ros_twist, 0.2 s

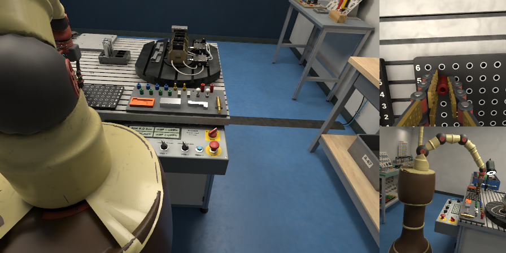R 721 149 946, 0 0 -100, -23 -97 0, 16. Base. Camera -250 -154 1505, 72 -18 -67, -21 -98 4

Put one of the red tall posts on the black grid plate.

twist: {linear: {x: 0.000, y: 0.000, z: 0.010}, angular: {x: 0.00, y: 0.00, z: 0.00}}
gripper: {position: 0.000}
cmd_vel: {linear: {x: 0.000, y: 0.000}, angular: {z: 0.00}}
